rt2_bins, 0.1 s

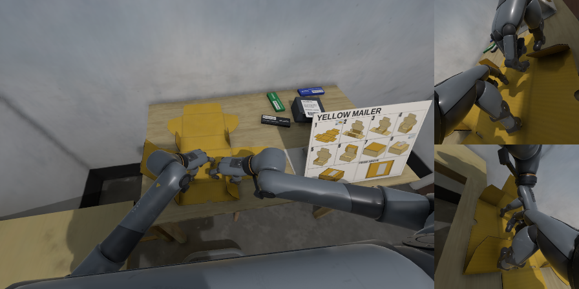R 403 -62 45, 7 14 -99, 43 89 15, 22, tips 17 20 108, 26 72 109, 6 44 75, -13 40 67. L 461 17 22, 9 -9 -99, -60 79 -12, 56, tips 18 6 120, 27 -88 123, 6 -44 75, -13 -40 67. Base. Head -6 54. Camera 122 -7 663, 58 -6 -81, -10 -99 0

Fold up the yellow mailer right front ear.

0 124 124 129 124 128 140 204 128 129 127 128 126 127 128 128 127 128 128 128 129 126 130 133 131 120 81 128 128 128 128 126 128 128 128 128 128 128 128 128 128 128 128 128
